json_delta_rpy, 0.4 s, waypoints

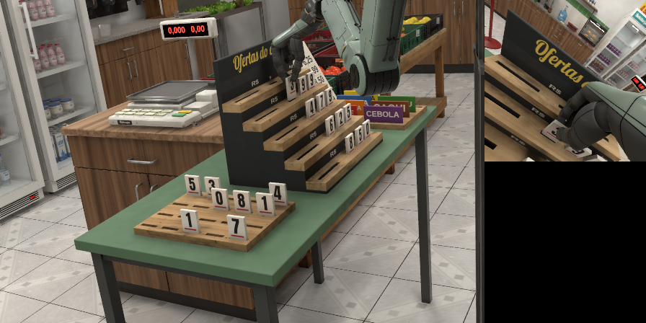R 418 -420 1029, 3 1 -100, 97 -26 3, 3, tips 19 44 149, 31 66 150, 8 66 150, -14 51 67. Base. Camera 19 1319 1391, 30 -90 -32, -95 -27 -13

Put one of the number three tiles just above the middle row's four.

{"arm": {"position": {"x": 0.7, "y": 1.8, "z": -3.8}, "grip": 0.00, "thumb": {"thumb_x": 1.0, "thumb_y": 11.9, "thumb_z": -3.7}, "index": {"index_x": -1.3, "index_y": -6.2, "index_z": -2.1}, "middle": {"middle_x": -0.4, "middle_y": -5.8, "middle_z": -2.8}, "ring": {"ring_x": 0.0, "ring_y": -0.4, "ring_z": 0.2}}, "base": {"forward": 0.0, "left": 0.1, "turn_left": 0.0}}
